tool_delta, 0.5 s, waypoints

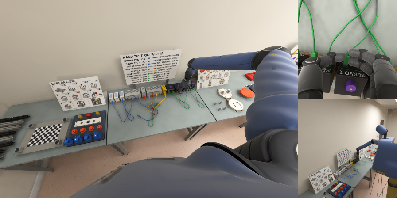R 368 836 744, -1 100 2, -94 0 -33, 6, tips 0 -16 159, 15 11 160, -15 14 161. Base. Head -12 52. Camera 880, 0 79 61, 100 0 0

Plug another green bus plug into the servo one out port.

R496500499500500500494t500510495i500493496m500491496 B500500500
